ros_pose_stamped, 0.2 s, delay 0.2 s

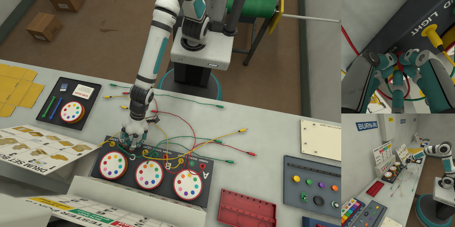R 687 -135 69, 61 -17 -77, 76 -16 64, 17, tips 0 -16 147, 15 -5 146, 10 13 147, -10 13 147, -15 -5 146. Base. Camera 808 116 819, -37 -15 -92, -24 97 -6
pose: {position: {x: 0.6868, y: -0.1348, z: 0.0689}, orientation: {x: 0.734, y: 0.589, z: 0.198, w: 0.273}}
gripper: {position: 0.0168}
thumb: {thumb_x: 0.0000, thumb_y: -0.0160, thumb_z: 0.1467}
index: {index_x: 0.0153, index_y: -0.0050, index_z: 0.1463}
middle: {middle_x: 0.0103, middle_y: 0.0134, middle_z: 0.1467}
ring: {ring_x: -0.0099, ring_y: 0.0131, ring_z: 0.1466}
little: {little_x: -0.0152, little_y: -0.0049, little_z: 0.1463}
base: {forward: 0.0000, left: 0.0000, turn_left: 0.000}

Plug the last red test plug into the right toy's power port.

pose: {position: {x: 0.6829, y: -0.1335, z: 0.0655}, orientation: {x: 0.748, y: 0.601, z: 0.168, w: 0.224}}
gripper: {position: 0.0024}
thumb: {thumb_x: 0.0000, thumb_y: -0.0159, thumb_z: 0.1466}
index: {index_x: 0.0149, index_y: -0.0051, index_z: 0.1465}
middle: {middle_x: -0.0086, middle_y: 0.0083, middle_z: 0.1377}
ring: {ring_x: 0.0079, ring_y: 0.0102, ring_z: 0.1388}
little: {little_x: -0.0155, little_y: -0.0051, little_z: 0.1465}
base: {forward: 0.0000, left: 0.0001, turn_left: 0.000}
